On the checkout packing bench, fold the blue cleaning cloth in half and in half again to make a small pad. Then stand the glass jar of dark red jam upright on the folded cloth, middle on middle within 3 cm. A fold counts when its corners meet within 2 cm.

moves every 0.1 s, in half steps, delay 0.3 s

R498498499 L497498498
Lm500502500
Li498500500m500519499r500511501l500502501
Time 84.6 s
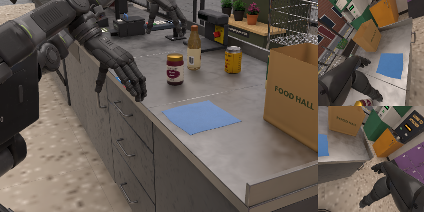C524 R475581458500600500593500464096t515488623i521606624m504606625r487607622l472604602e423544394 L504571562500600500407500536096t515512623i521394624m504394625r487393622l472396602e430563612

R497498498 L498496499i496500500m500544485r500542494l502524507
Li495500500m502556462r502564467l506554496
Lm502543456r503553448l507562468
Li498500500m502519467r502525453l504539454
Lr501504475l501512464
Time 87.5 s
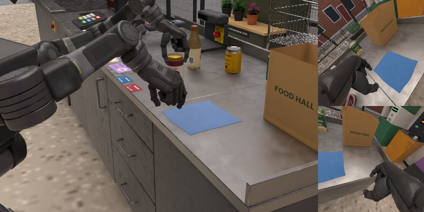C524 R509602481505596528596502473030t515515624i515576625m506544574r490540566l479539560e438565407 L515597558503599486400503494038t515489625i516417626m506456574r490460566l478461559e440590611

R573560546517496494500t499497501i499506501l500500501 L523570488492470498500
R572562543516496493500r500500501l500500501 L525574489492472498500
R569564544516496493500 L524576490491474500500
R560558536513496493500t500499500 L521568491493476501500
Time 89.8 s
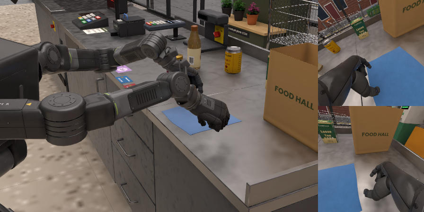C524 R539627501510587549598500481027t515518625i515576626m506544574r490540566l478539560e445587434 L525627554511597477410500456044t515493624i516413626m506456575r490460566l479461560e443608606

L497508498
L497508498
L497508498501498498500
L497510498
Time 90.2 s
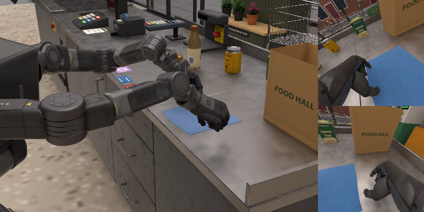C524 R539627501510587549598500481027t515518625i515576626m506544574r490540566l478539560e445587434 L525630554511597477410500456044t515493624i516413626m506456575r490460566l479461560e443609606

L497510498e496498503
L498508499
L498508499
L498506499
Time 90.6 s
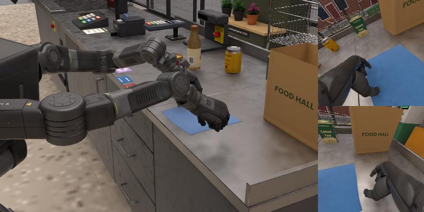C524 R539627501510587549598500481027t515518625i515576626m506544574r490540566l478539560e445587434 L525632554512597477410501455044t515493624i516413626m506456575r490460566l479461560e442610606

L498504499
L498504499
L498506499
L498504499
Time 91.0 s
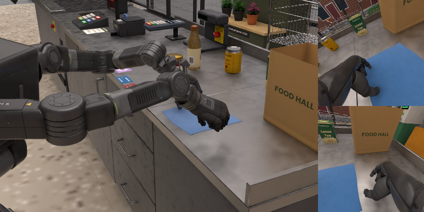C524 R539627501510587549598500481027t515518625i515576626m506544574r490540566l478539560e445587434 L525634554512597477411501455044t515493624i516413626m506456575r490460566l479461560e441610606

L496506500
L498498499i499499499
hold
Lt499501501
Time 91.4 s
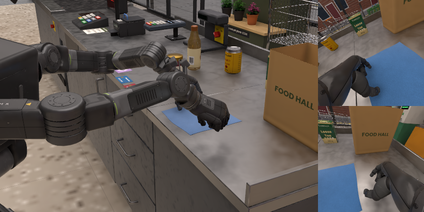C524 R539627501510587549598500481027t515518625i515576626m506544574r490540566l478539560e445587434 L525635554512597477411501455044t516494624i516413626m506456575r490460566l479461560e441610606

L497496498
hold
Lt499500500
Li500500501
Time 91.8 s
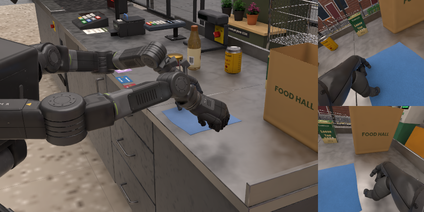C524 R539627501510587549598500481027t515518625i515576626m506544574r490540566l478539560e445587434 L525635554512597477411500455045t515494625i515413625m506456575r490460566l479461560e441610606

L497500498
hold
L502502497500504500500i500502500
L510502490500510500500t500490500i501512500m500500498r500500498l500500498
L518502480500518500500t501479498i502522498m500500497r500500497
L526502474500526500500t501473497i502525497l501500497
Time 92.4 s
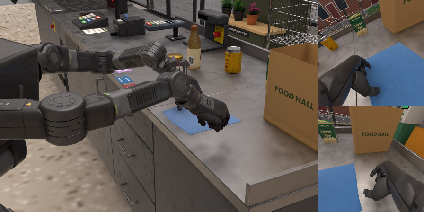C524 R539627501510587549598500481027t515518625i515576626m506544574r490540566l478539560e445587434 L525635554512597477410500456045t515494625i515413626m506456575r490460566l479461560e441610606

L530502471501530498500t501480497m500500497r500500497
L533500470499530497500m500500497r500500497l501499497
L533498470499530497500t500498500i500502500m500500497
L533496470500530500500t499502501i499499501m500500497r500500497l500500498
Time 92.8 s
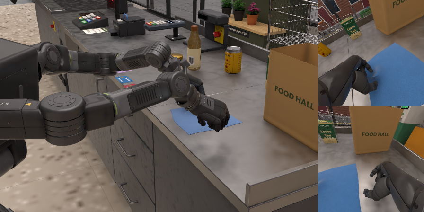C524 R539627501510587549598500481027t515518625i515576626m506544574r490540566l478539560e445587434 L530635549507597476404500471009t516470622i517437623m506456571r490460563l479461557e445612603

R497500498 L531496469500530500500i499498501m500500497l500500498
R497504498 L532498468498530499500t499502501i499498501m500500497r500499498l500499498
R497512498 L533498470499530497500t499502501i499498501m500500499r500498500l500499500
R498516499 L532498472501530498500i499498501m500500502r500499501l500500501
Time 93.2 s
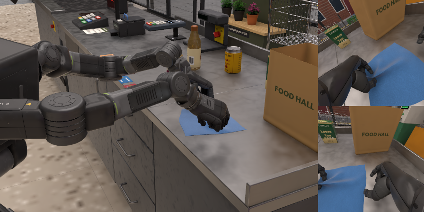C524 R539627501510587549598500481027t515518625i515576626m506544574r490540566l478539560e445587434 L537635543502597474400500492007t516470623i516438624m506456567r490460560l479460554e451615597

R498518499 L528500475500526500500m500500503r500500502l500501502
R498514499 L522500478500522500500m500500504r500501503l500501502
R497508498 L512500486501514498500l501501502
L504500493m500500503r500500502l501500502
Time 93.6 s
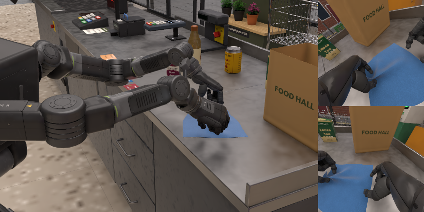C524 R539630501510587549598500481027t515518625i515576626m506544574r490540566l478539560e445589434 L544635538497597474401500513010t515472624i515436625m506456568r490459560l478460554e458617590

Lt500501500r500500502
Li500499500m500500502l500500502
hold
Lt500501501
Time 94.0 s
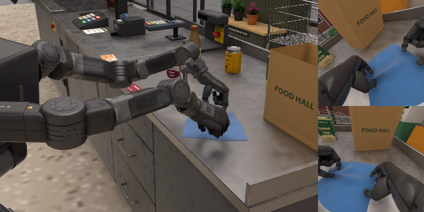C524 R539632501510587549598500481027t515518625i515576626m506544574r490540566l478539560e445590434 L546635536496597475402501520011t515472624i515436625m506457571r490459564l479460557e460617588

Lt500506501i500494501m500500501r500500501
L497502498t500515501i499484501m500500502r500500502l500500501
Lt500521501i500478501
Lt499521500i499480500
Lt499517499i500485499
Lt498512499i500491499
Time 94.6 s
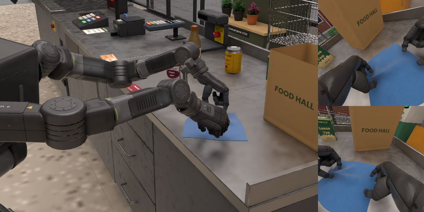C524 R539632501510587549598500481027t515518625i515576626m506544574r490540566l478539560e445589434 L546635536496597475402501519022t516479624i515426626m506457573r490460565l479461559e460617588

Lt498509499i500495499
Li500501500
Lt499491501i500509501
Lt500476499i501521500m500500497r500500497l500500498
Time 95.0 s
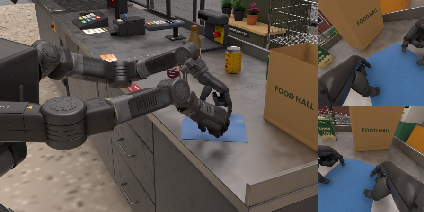C524 R539632501510587549598500481027t515518625i515576626m506544574r490540566l478539560e445590434 L546635536496597475402501519051t516498624i515408625m506457574r490459566l479461559e460617588

L497502501t502462496i503533497
Lt502464494i503531495m500500497l501500497
Lt501476495i502521495m500500497r500500497
Lt500491499i500507498m500500497l501499498
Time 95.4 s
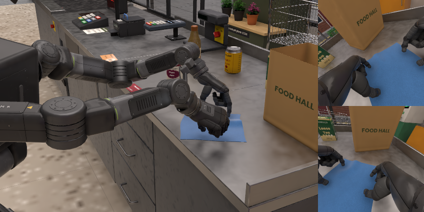C524 R539631501510587549598500481027t515518625i515576626m506544574r490540566l478539560e445589434 L546635536496597475402501519034t516488624i515421626m506456572r490459564l478461558e460617588

L496498500t499500502i499499501m500500497r499500497l501499498
L497500498t499504502i499496502m500500497r499500497l500500498
Lt499505502i499496502m500500497l500500498
Lr500499498l500500498
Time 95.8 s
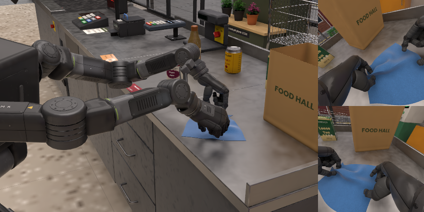C524 R539632501510587549598500481027t515518625i515576626m506544574r490540566l478539560e445589434 L546636536496597475402501519000t517461620i517443622m506456569r491459561l479460555e459617588

L497504498t499504502i499496501m500499499l500499499
Lt499504502i499496501m500500501r500499501l500500501
Lt499505502m500500503r500500502l500500502
Li499497501m500500504r500500503l501501503
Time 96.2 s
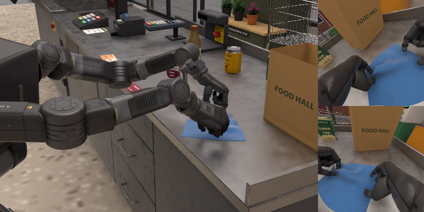C524 R539632500510587549598500481027t515518625i515576626m506544574r490540566l478539560e445589434 L546635536496597475402501519000t516463622i517441623m506456565r490459558l479460553e460617588

Lm500500504r500500503
Lt499505502r500500503l501501502
Li499498501m500500502l500500502
Lt499508502i499495501m500500502
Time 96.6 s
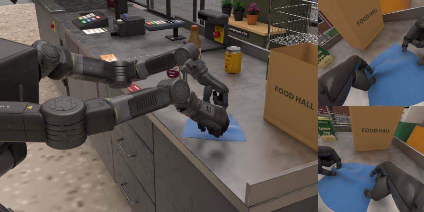C524 R539632501510587549598500481027t515518625i515576626m506544574r490540566l478539560e445590434 L546635536496597475402501519001t516463623i516438624m507456569r490459561l479460555e460617588

Lt499519502i499485502m500500502r500500502l500500502
Lt498531502i499474501m500500502
Lt499532501i500473501m500500502r500500502
Lt498529499i500478499m500500502l500500501
Lt497523497i501490499r500501501
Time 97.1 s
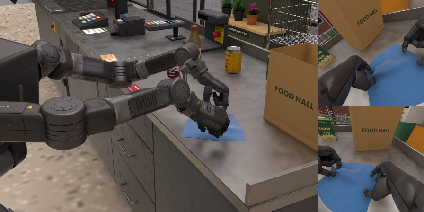C524 R539632501510587549598500481027t515518625i515576626m506544574r490540566l478539560e445590434 L546635536497597474402502519012t517471624i515431626m507456572r490459564l479461558e460617588

Lt496516497i500497499
L496508500500500500500t496512497
L496506500t496508498
Lt499494501i500504500
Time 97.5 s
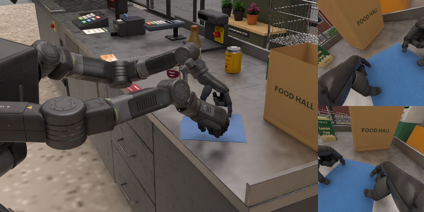C524 R539632501510587549598500481027t515518625i515576626m506544574r490540566l478539560e445590434 L546635536496597475402501519053t517500624i515407626m507456574r490460566l478461559e460617588

Lt501484503i500510501m500500498r500499498l501500498
L497504501t501478503i500516501m500500497r500500497
Lt500482502i500512501m500500497l501500497
L497506498t499489500i500505500m500500497r500500497
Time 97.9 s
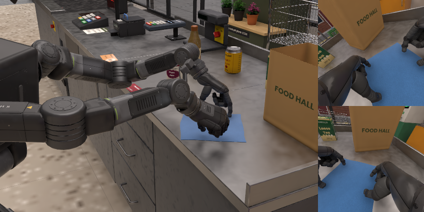C524 R539632501510587549598500481027t515518625i515576626m506544574r490540566l478539560e445590434 L546635536496597474402501519060t515507623i515407625m507456574r490460566l478461559e459617588

L497506498t499493499i500502499m500500497r500500497l500500498
Lt498496499i500501499m500500497l500500498
L498504499t499496500i500502500m500500497r500499498l500499498
Lm500500499l500499499
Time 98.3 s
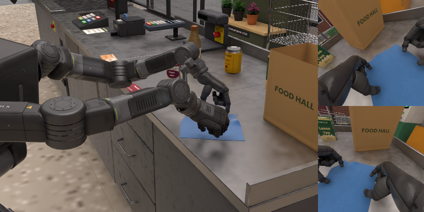C524 R539632500510587549598500481027t515518625i515576626m506544574r490540566l478539560e445590434 L546635536496597474402501519039t517491625i516419626m507456570r490460562l479461556e460617588

L498502499t498497500m500500501r500499501l500500501
Lm500500503
Lr500500503l500501502
Lm500500502l500500502
Lm500500502
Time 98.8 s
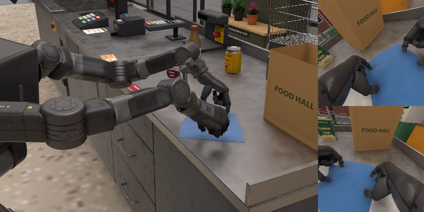C524 R539632501510587549598500481027t515518625i515576626m506544574r490540566l478539560e445590434 L546635536496597474402501519035t516488624i516420626m507456569r491459561l479460555e460617588

Lr499500501
Ll501500501
Lm500500501r500501501
hold
L498498499r500500501
L498500499
L497502498
hold
L496500500
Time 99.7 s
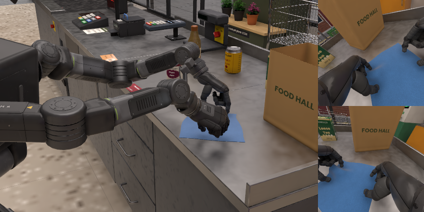C524 R539632501510587549598500481027t515518625i515576626m506544574r490540566l478539560e445590434 L546635536496597474402501519034t516487624i516420626m507456572r490460564l479460558e460617588

Lt500499500i500501499
hold
L498498499l500501501
hold
L497496498t499505500i499494500m500500502r500500502l500500501
L497494498t499512500i499488501l500500501
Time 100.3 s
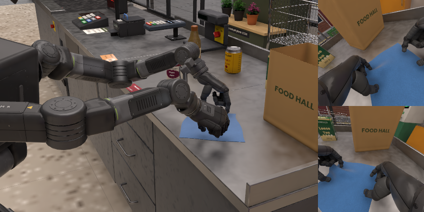C524 R539632501510587549598500481027t515518625i515576626m506544574r490540566l478539560e445589434 L546635536496597474402501519032t516486624i516422625m507456572r490459565l479460558e460617588

L498492499t499517500i500487501
L498490499t499511500i500491500
Lt500504500
Lt500499500
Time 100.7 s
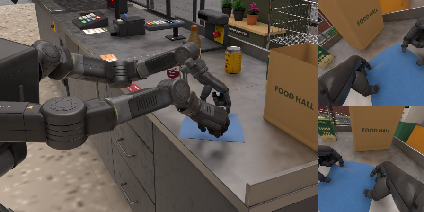C524 R539632501510587549598500481027t515518625i515576626m506544574r490540566l478539560e445589434 L546634536496597475402501519043t515493624i515413626m507456574r490460566l479461559e460617588

hold
Lt500499500
hold
L498492499t500495500i500506500
L497482498t500489500i500511500
L496476500t500488500i500512500
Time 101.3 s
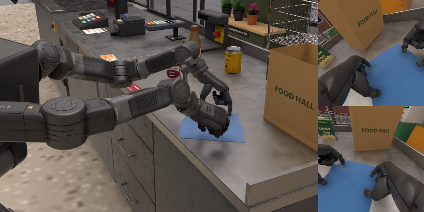C524 R539632501510587549598500481027t515518625i515576626m506544574r490540566l478539560e445589434 L546634536496597474402501519053t515500624i515407625m507456574r490460566l479461560e460617588

L494476503500498500500t500489500i500511500
L493480505499496497500t500492500i500505500
L493486505t500497500i500504500
L493492505t500498500
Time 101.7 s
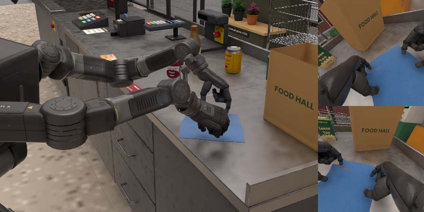C524 R539632501510587549598500481027t515518625i515576626m506544574r490540566l478539560e445589434 L546630536496597474402501519035t515488624i515420625m507456574r490460566l479461560e461615588

L496496503500498500500i500504500
R496498500 L498500499t501486498i501515498m500500498r500500498l500500498
R494500503501498498500 L497504498t500497500i500503500m499500500r500500499l501500500
R493502505501496498500 L496508500t500501500i500496500
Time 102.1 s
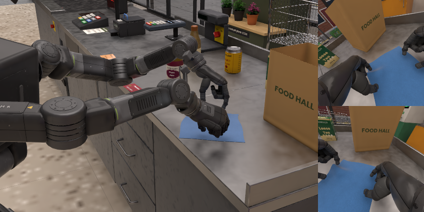C524 R539632501510587549598500481027t515518625i515576626m506544574r490540566l478539560e445589434 L545629537497597474401502517029t515484625i515424625m507456574r490460566l479461560e460615590

R492504507501496498500 L496510500m500500501r500500501l500500501
R493504505 L494512499
R495506502 L493514501
R498506499 L493512501
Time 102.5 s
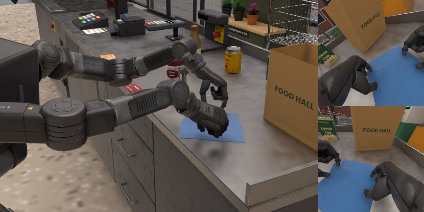C524 R538632502510586549598499483027t515518625i515576626m506544574r490540566l478539560e445590434 L545631537497597474401502516026t515482624i515425625m506457574r490460566l479461559e459616590

R498504499 L494508499
R496504500 L496506500
R496504500 L497504501
L498502499
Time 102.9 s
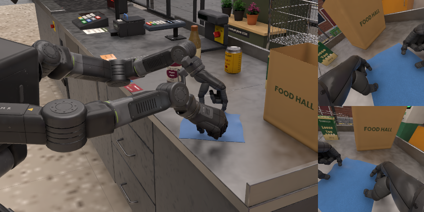C524 R538634502510586549598499483027t515518625i515576626m506544574r490540566l478539560e445591434 L544634537497597474401502516028t515483624i515423625m506456574r490460566l478461560e458617591

hold
hold
hold
R496500500t500497500i500502500 Lt500502500i500498500
R497502501 L497504498
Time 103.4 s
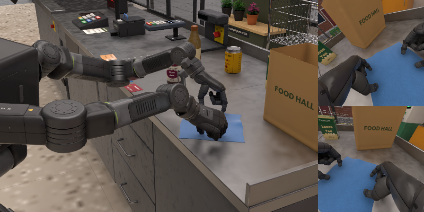C524 R538635502510586549598499483028t515518625i515576626m506544574r490540566l478539560e445592434 L544635538497597474401502516028t515483624i515423625m506456574r490460566l478461560e457617591

R498504499t499496500 Lt501503500
R496506500 L498506499
R496506500t499505500i500495500 L498506499t500496500i500505500
hold
R498506499i500495500 L497506498
Rt499505500i500495500 Lt499496500i500504500
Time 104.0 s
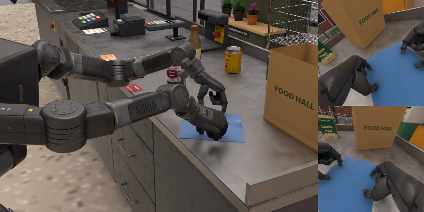C524 R538635502510586550598499483029t517517624i515578626m506544574r490540566l478539560e445592434 L544635538497597474401502516030t516484624i515422625m506456574r490460566l478461560e457617591

Rt498505500i500495500 Li500504500
R500506500498500499500i500494500 Lt499497500i500504500
Rt498505500i500494500 Lt499496500i500504500
Rt498506500i500494500 Li500504500
